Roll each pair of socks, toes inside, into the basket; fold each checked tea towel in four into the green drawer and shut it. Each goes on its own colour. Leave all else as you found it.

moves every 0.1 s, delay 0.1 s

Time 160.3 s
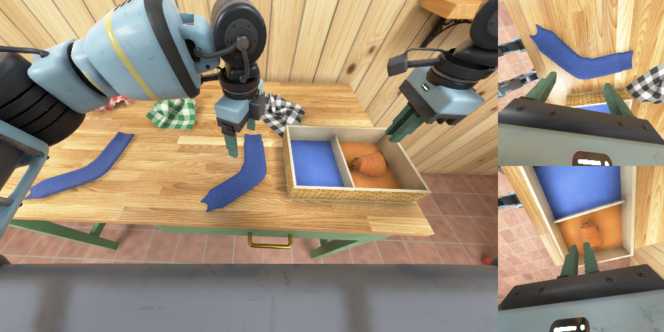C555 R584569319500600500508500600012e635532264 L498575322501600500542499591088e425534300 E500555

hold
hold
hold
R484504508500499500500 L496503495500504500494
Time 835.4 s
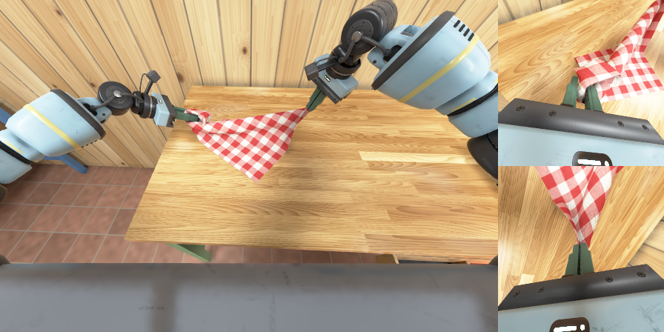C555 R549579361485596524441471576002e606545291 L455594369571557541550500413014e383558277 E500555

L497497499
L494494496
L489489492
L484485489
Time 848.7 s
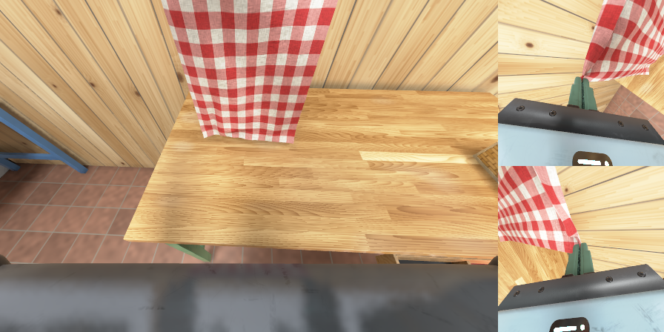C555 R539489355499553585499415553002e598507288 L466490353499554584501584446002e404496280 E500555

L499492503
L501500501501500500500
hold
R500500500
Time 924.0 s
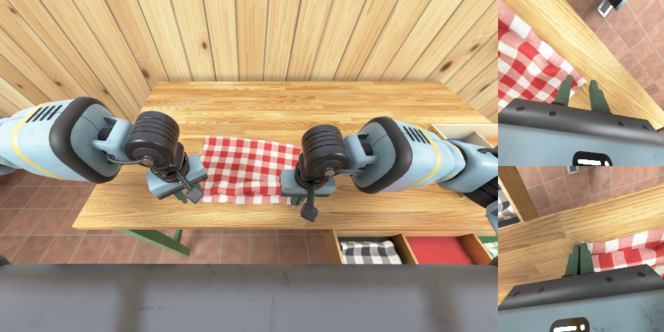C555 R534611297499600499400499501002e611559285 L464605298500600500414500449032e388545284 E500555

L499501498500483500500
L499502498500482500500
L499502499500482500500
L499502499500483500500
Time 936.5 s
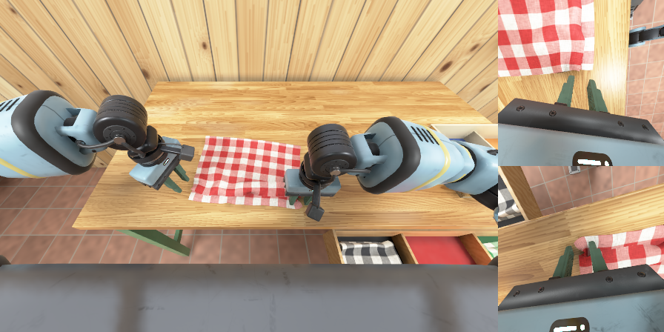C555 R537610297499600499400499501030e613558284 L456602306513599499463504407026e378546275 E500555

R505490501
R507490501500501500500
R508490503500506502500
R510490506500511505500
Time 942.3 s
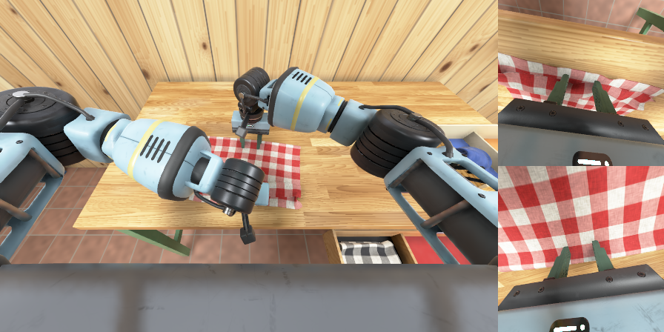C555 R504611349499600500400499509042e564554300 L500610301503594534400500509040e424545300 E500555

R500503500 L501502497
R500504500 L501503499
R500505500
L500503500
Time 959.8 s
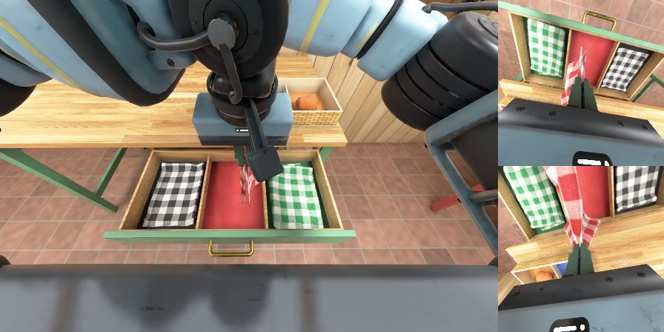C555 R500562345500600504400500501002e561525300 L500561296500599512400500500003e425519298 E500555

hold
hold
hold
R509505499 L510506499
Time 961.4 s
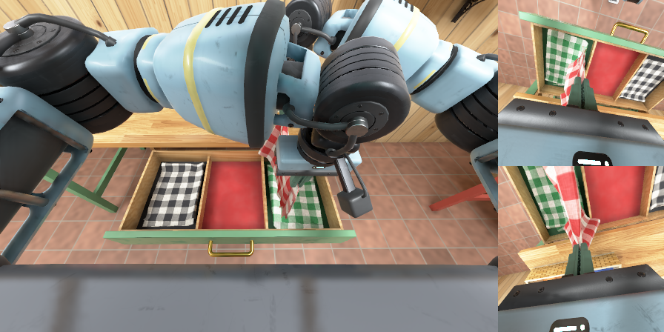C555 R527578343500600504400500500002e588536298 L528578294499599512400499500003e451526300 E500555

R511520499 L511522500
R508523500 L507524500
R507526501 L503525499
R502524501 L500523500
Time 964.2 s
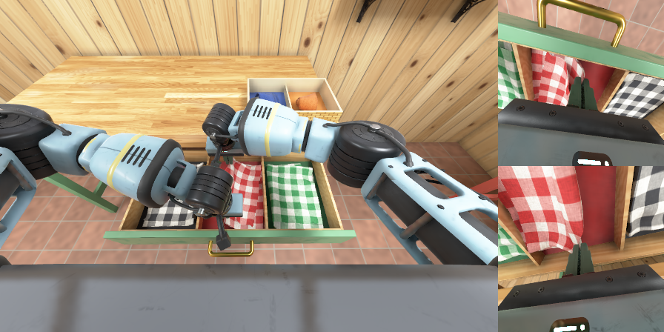C555 R483624342500598518400500499002e553558298 L484624292500599512400500499003e410549296 E500555

R482519499502500500500 L482521498
R482520499 L482520498
R484518499 L483517498
R490510499 L490509499
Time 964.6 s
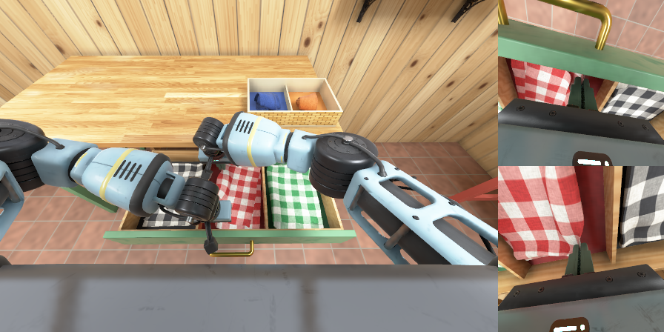C555 R476633341500598520400500500002e544563295 L476633291500599512400500499003e404553293 E500555

hold
R500500501 L500500500
hold
hold
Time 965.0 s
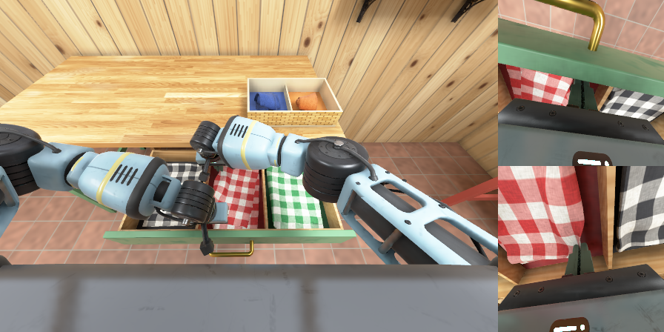C555 R474635341500598521400500499002e540564294 L474634291500599512400500499003e401554291 E500555

hold
R498502499 L498503500
R495504499 L496506500
R493505499 L495506501
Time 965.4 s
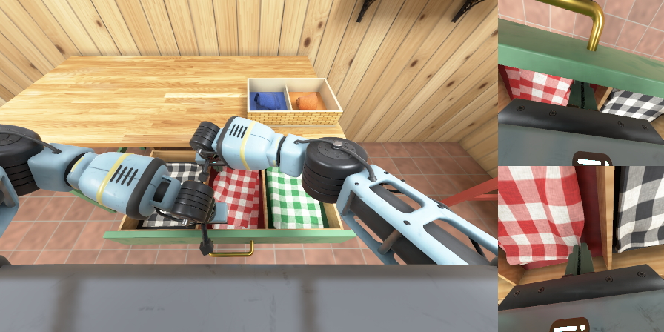C555 R473635341500598521400500500002e540564294 L474635291500599512400500499003e401554291 E500555

R494505499500500500514 L495505501500501501514
R496504499500500500506 L496504500500501501506
hold
hold
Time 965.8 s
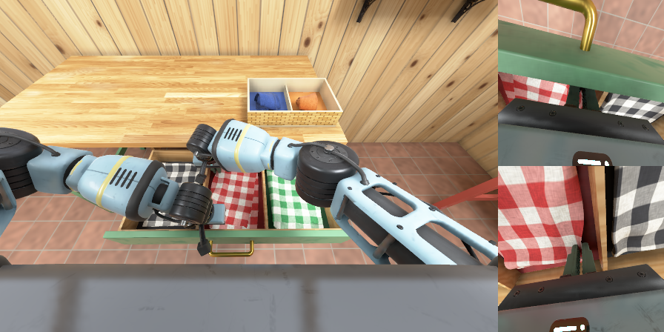C555 R471637340500598520400500500006e536565292 L472637291499599512400499500007e400555290 E500555

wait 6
R500501500
hold
hold
hold
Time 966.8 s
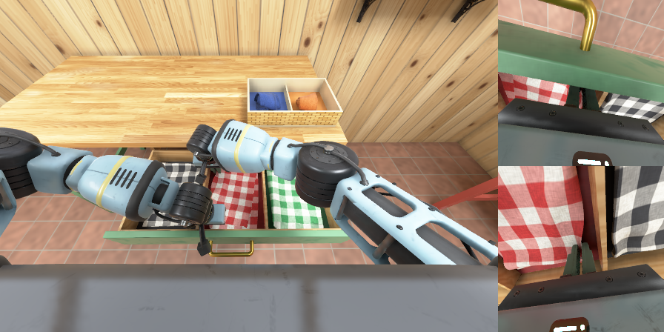C555 R471637340500598521400500500006e536565292 L472637291499599512400499500007e400555290 E500555

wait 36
R500500500500500500508 L500500501500500500507
R500499501 L501499500
R500497500 L501498500
R500492498 L501493500
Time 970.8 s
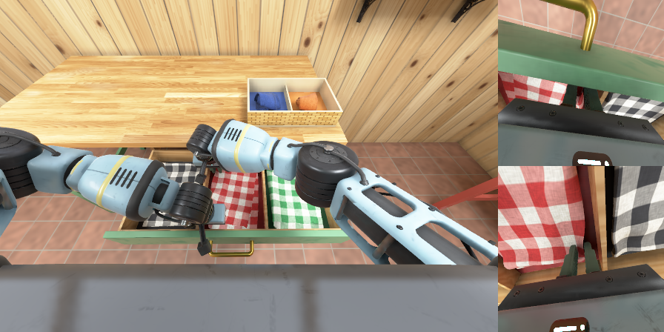C555 R471637341500598521400500500014e536565292 L472637291499599512400499500014e400555290 E500555

R501488497 L501487500
R501485497 L501484499
R501483497 L500485499
R501482497 L500484499
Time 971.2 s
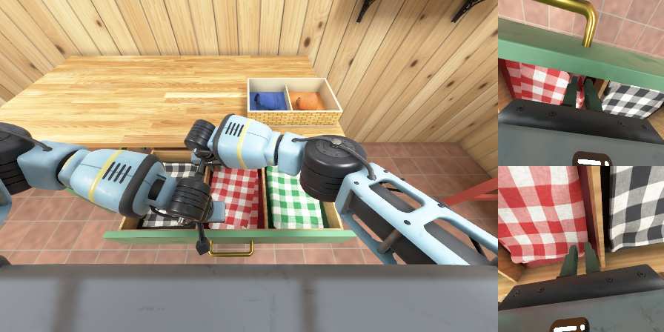C555 R471631339500598521400500499014e539563294 L472631291500599512400499500014e400553291 E500555

R501481496 L499482500
R503476495 L497476501e494482499
R506471495500500500506 L495471501499500500506e492478498
R508468496 L495469501e491479497
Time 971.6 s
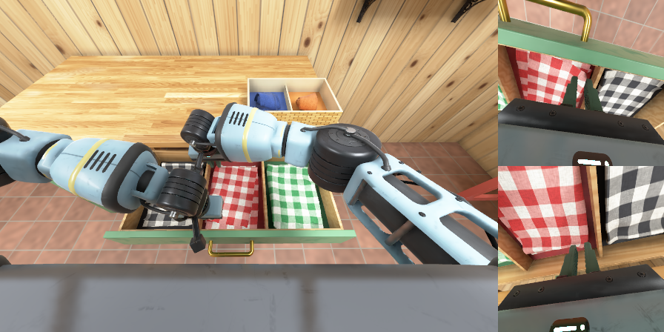C555 R472622338500598521400500500014e542559296 L472622292500599512400500500014e398547290 E500555

R509468496 L495469499e491480496
R508467496 L494468500
R507470495 L493471501
R505481496 L495482501
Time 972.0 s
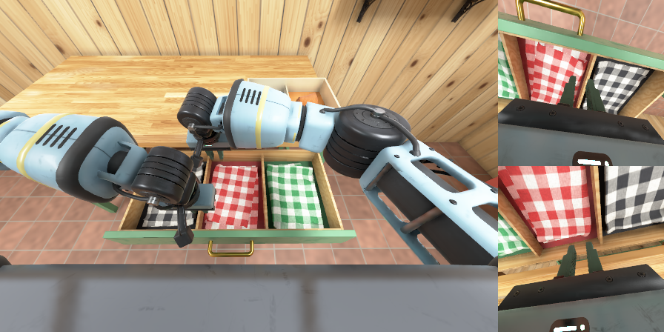C555 R476607336499598521400499499020e548551299 L469608291500599512400500500020e394538289 E500555

hold
hold
hold
hold
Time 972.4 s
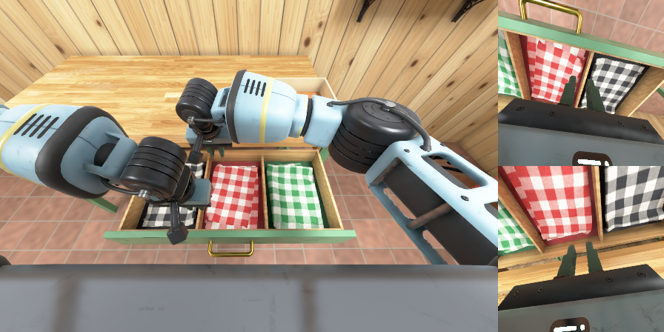C555 R477604335500598521400500500020e550549300 L468605291500599512400500500020e393535287 E500555

hold
R510500489499499500497 L483492504501496499508
R520499477497499500493 L465483508501493499517
R523497473496500500500 L459479510501493499500
R521497472496501500500 L461480510502493500509e466490466
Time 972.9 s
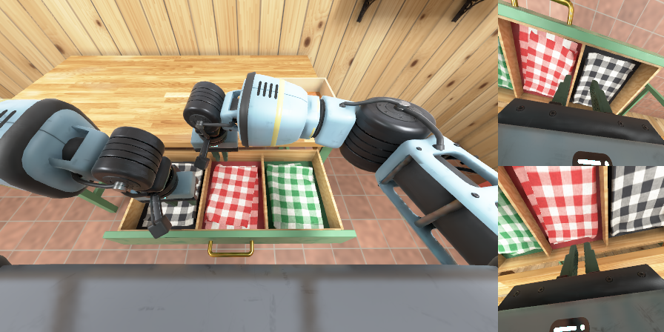C555 R482604329499598518400499499013e556549300 L459600294500599513400501494037e385534281 E500555

R516499468496500500500 L462482512502493500500e470492466
R511501462495500500495e510501500 L462484513501493499508e473496465
R504504457495500499500e506508499 L463485513501494499500
R500504455496500499500 L464486513501494500508
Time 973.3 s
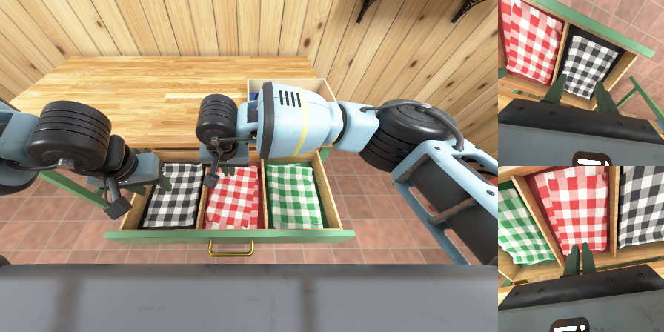C555 R488604314499599513400499499006e565550301 L442594299500599515401502483053e371532266 E500555

R500504453496500500500 L465488514501494500500
R501505453496500500494 L465490512501494499508
R501506454496500500500 L467490513502493499500
R499505455496500500500 L470489513502494500505
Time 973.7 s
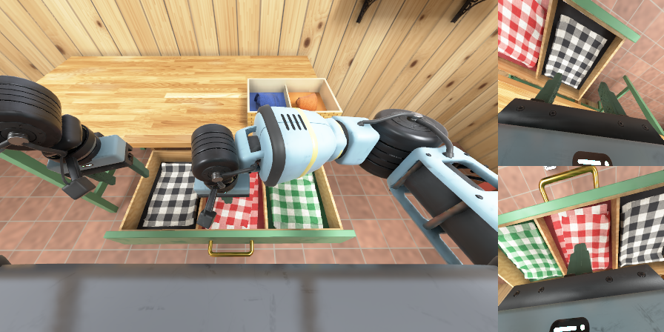C555 R488606294499600507400499499000e565554300 L427588305500599516403504475069e363533253 E500555

R498506455496500500500 L474488512501496500500
R498508456497500499500 L478488511501498500506
R497511456498500499500 L483488509502500500500
R496515459498500500500 L487488508502500501500
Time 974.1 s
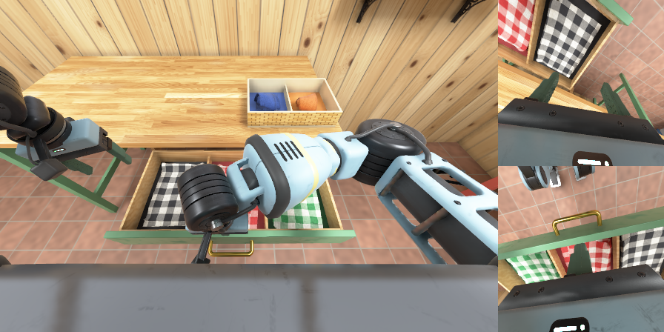C555 R488609274500600503400500499000e561558299 L416583310500598518405505470080e361533246 E500555

R496519465498500500500 L489488507502500501500
R498525472498500500500 L491490507
R499533483 L493492505
R499539493 L496493503
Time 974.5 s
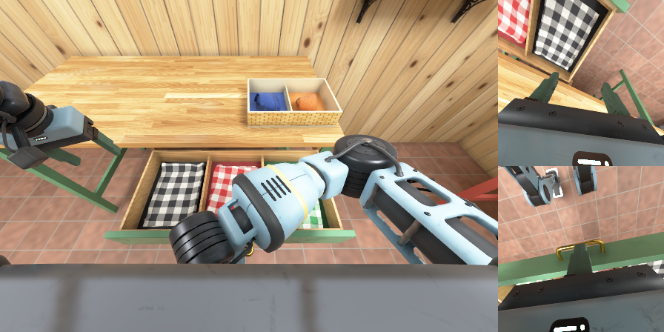C555 R486619260500600500400500499000e554565297 L411578313499598521405505470080e360533245 E500555

R499543499 L498494503
R500543501 L499495503
R500527501 L499497501
hold
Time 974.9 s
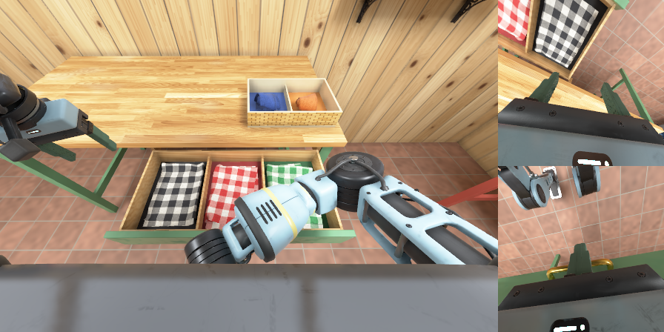C555 R486637260500600500400500499000e555574293 L410576314499598521405505470080e360532245 E500555

L500499500
hold
R500500500
hold
R500500501
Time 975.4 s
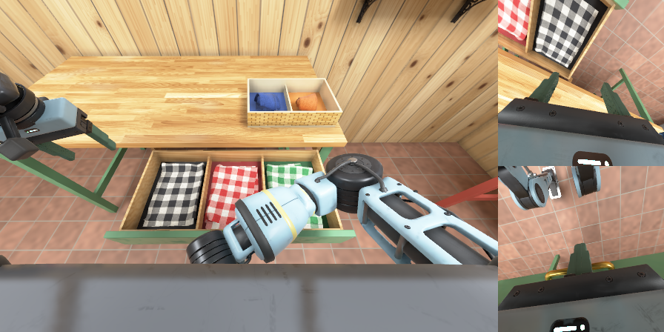C555 R486637260500600500400500499000e555575293 L410576314499598521405505470080e360532245 E500555

R499499504
R499498506
R500498506
R500498506
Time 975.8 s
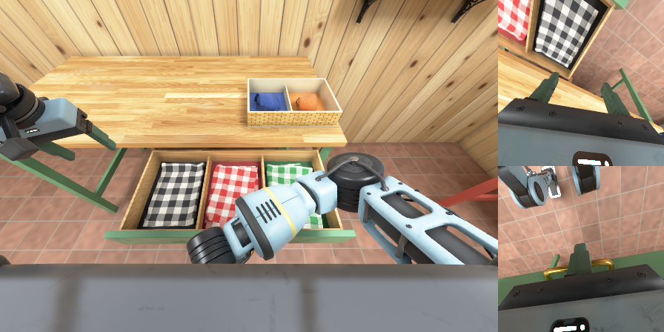C555 R486637261500600500400500499000e555575293 L410576314499598521405505470080e360532245 E500555

R499499507500501501500
R500499508
R500499511
R500499515501500499500
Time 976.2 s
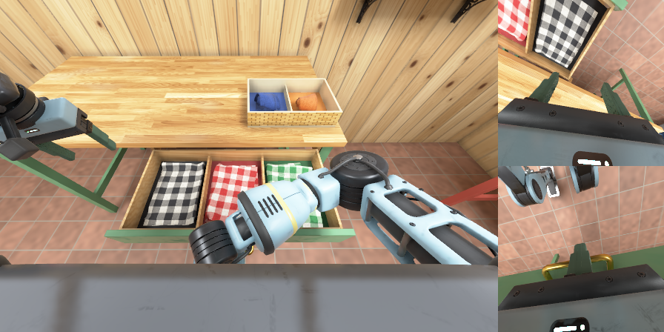C555 R486636264499600500400499500000e557574294 L410576314499598521405505470080e360532245 E500555

R499499517502500500500
R499499519503500500500
R500499521503500500500
R501500523503500500500
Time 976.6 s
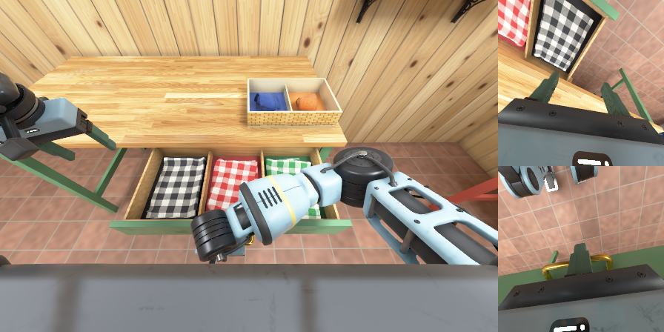C555 R485636271499600502400499499000e558572295 L410576314499598521405505470080e360532245 E500555

R501500525504500500500
R501499527504500500500
R501499527504500500500
R500499526504501500500
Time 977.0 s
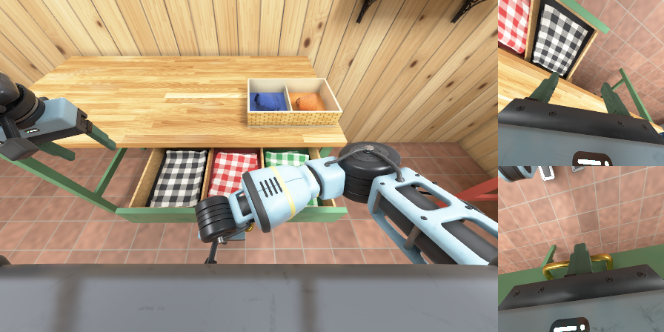C555 R486636281499600507400499499000e559569296 L410576314499598521405505470080e360532245 E500555

R500500525504501500500
R500500526505500500500
R500500527505500500500
R500501528505500500500
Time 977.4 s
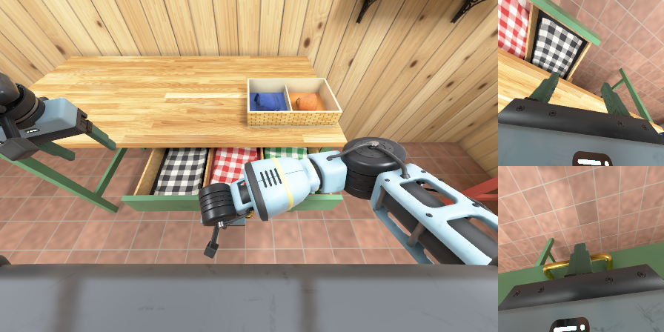C555 R485636292499599513400499499000e560567297 L410576314499598521405505470080e360532245 E500555

R501501527505500500500
R501501526505500500500
R501502526505500500500
R502501526505500500500
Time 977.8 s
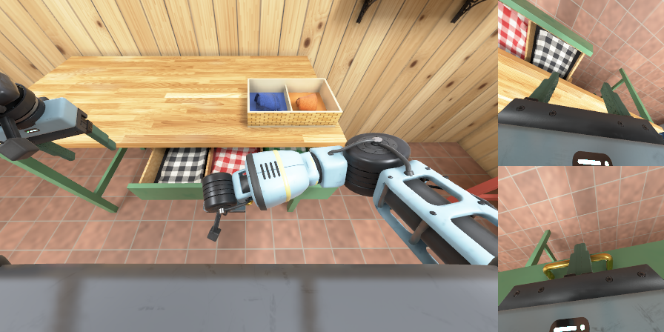C555 R486637303499598520400499499000e561565298 L410576314499598521405505470080e360532245 E500555

R502500525505500500500
R501500525505501500500
R501500526505501500500
R500500526505500500500
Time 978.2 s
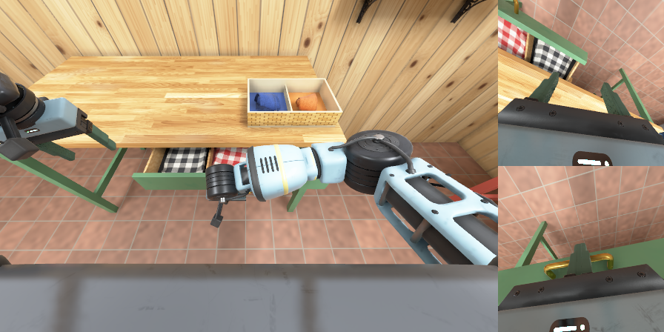C555 R486637313499596527400499500000e561564298 L410576314499598521405505470080e360532245 E500555

R499500525505500500500
R498500524505500500500
R498500523505500500500
R498500521505500500500
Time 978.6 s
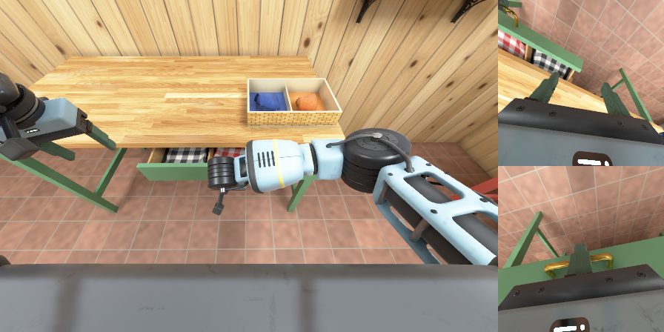C555 R486637324499594534400499500000e559563298 L410576314499598521405505470080e360532245 E500555

R499499520505500500500
R499499518504500500500
R500499514
R500499511502500500500
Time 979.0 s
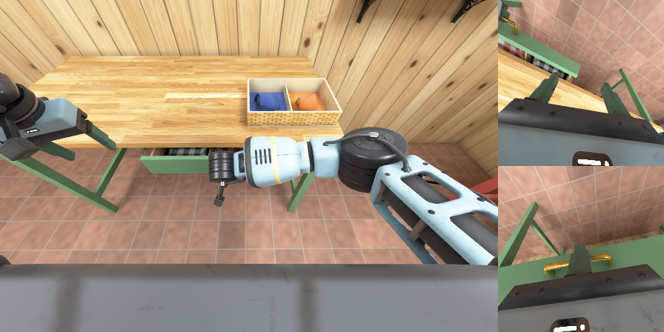C555 R485637332500592539400500500000e558562298 L410576314499598521405505470080e360532245 E500555

R500499509502500501500
R500500509502500501500
R500500509502500500500
R500500507
